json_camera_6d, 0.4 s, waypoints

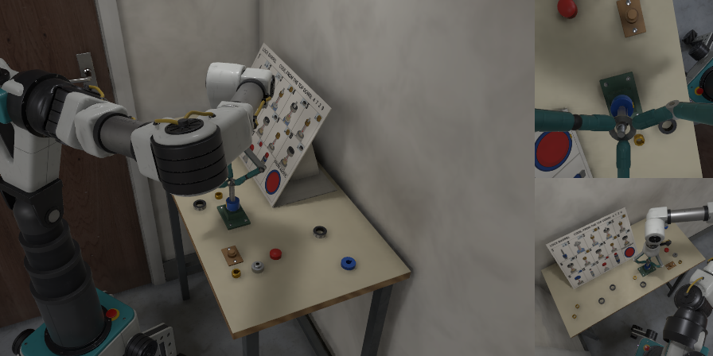R -89 29 1248, 0 79 61, -93 -23 30, 22, tips 0 -17 167, 15 8 168, -16 9 168. Base. Camera 875, 0 -79 -61
{"arm": {"position": [-0.089, 0.029, 1.248], "rotation": [-0.377, 0.566, -0.733, -0.926, -0.233, 0.296], "gripper": 0.022, "thumb": [0.000, -0.017, 0.167], "index": [0.015, 0.008, 0.168], "middle": [-0.016, 0.009, 0.168]}, "base": [0.000, 0.000, 0.000]}

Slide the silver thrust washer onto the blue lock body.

{"arm": {"position": [-0.088, 0.032, 1.250], "rotation": [-0.376, 0.567, -0.733, -0.926, -0.233, 0.296], "gripper": 0.007, "thumb": [0.000, -0.012, 0.164], "index": [0.011, 0.005, 0.165], "middle": [-0.011, 0.006, 0.165]}, "base": [0.000, 0.000, 0.000]}
